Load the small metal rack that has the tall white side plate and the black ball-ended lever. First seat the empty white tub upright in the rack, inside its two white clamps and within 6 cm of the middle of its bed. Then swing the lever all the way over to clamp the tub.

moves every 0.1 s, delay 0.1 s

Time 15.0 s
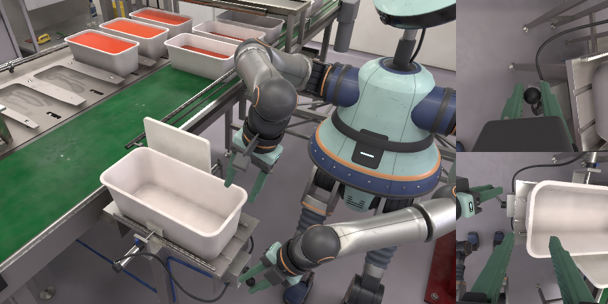C539 R506632378480597513419476553046e515588440 L510689360447583517434447553021e611633367

hold
hold
hold
L500500500500500500510
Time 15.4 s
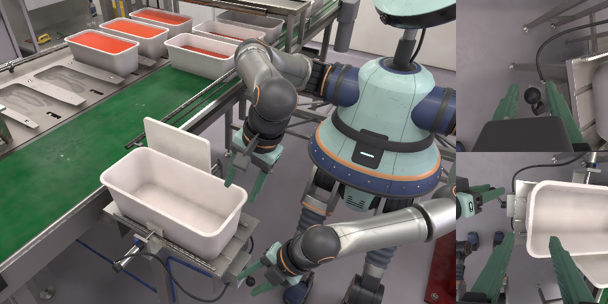C539 R506632378480597513419476553046e515588440 L510689360447583517434447553036e611633367

L504495499500501499500
L510489497
L516477495
L522466492
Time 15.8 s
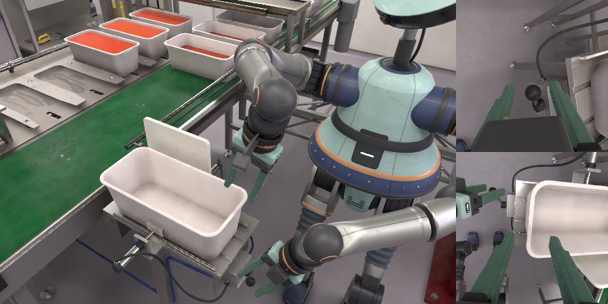C539 R506632378480597513419476553046e515588440 L512687360448583517434448554046e613632366

L524458492
L524457494
L520465497
L515476498
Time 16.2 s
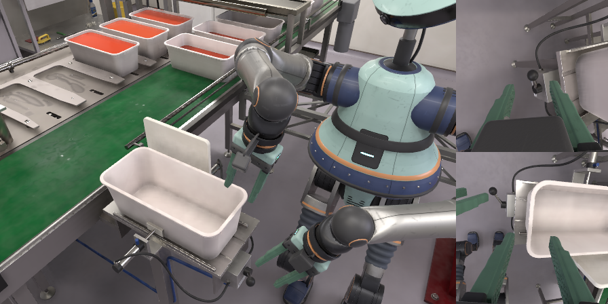C539 R506632378480597513419476553046e515588440 L522671357447583517434448554046e624623358

L508488499
R500500500
hold
hold
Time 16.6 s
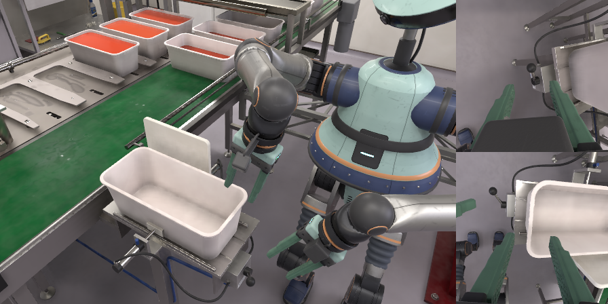C539 R506632378480597513419476553046e515588440 L526664356447583517434448554046e628620356

hold
hold
hold
hold
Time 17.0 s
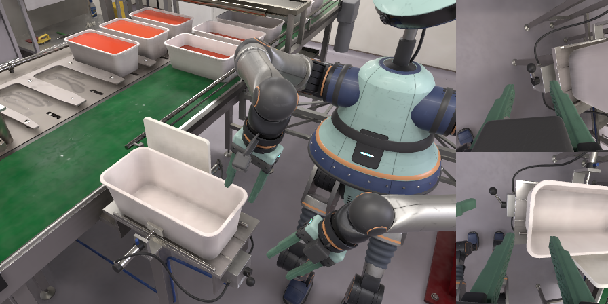C539 R506632378480597513419476553046e515588440 L526664356448583517434448554046e627620356

hold
hold
hold
hold
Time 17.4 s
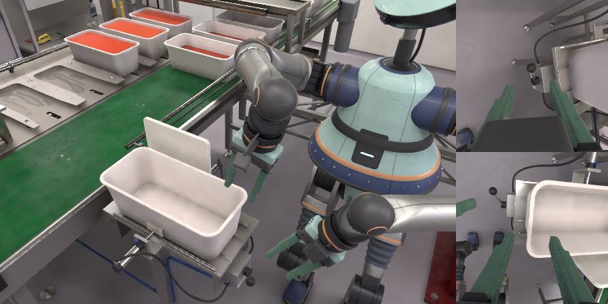C539 R506632378480597513419476553046e515588440 L526664356448583517434448554046e627620356

hold
hold
hold
hold
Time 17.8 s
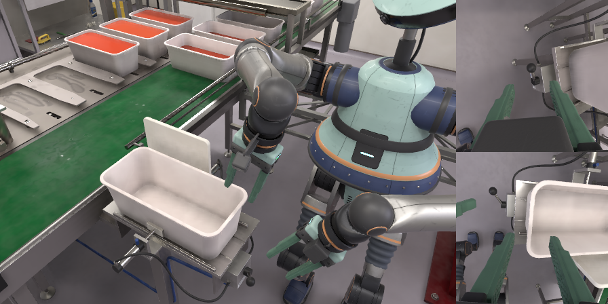C539 R506632378480597513419476553046e515588440 L526664356448583517434448554046e627620356

hold
hold
hold
hold
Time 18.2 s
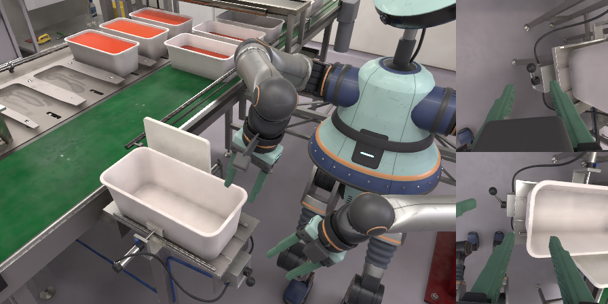C539 R506632378480597513419476553046e515588440 L526664356448583517434448554046e627620356

done
